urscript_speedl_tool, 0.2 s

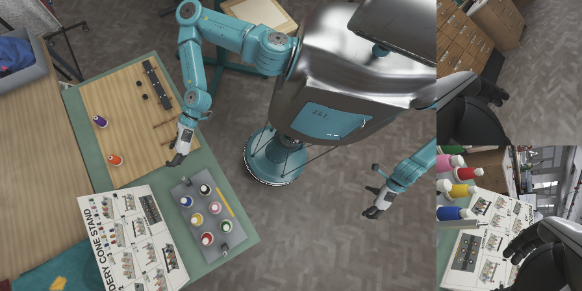R -187 706 194, -65 73 -20, 8 -19 -98, 49, tips 15 15 125, 21 79 126, 4 79 125. L 619 942 43, 0 100 0, 28 0 96, 96, tips 15 12 123, 21 -106 124, 4 -106 125. Base. Camera 928, -3 95 31, 100 3 0

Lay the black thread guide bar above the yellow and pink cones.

speedl(in_tool([-0.077, -0.224, 0.041, 0.29, 0.22, 0.49]), a=5) # right
rq_move(123) # right
set_thumb([0.000, 0.000, 0.000]) # right
set_index([0.000, 0.000, 0.000]) # right
set_middle([0.000, 0.000, 0.000]) # right
speedl(in_tool([0.000, 0.000, 0.000, 0.00, 0.00, 0.00]), a=5) # left
rq_move(0) # left
set_thumb([0.000, 0.000, 0.000]) # left
set_index([0.000, 0.000, 0.000]) # left
set_middle([0.000, 0.000, 0.000]) # left
set_base([0.000, 0.000, 0.00])
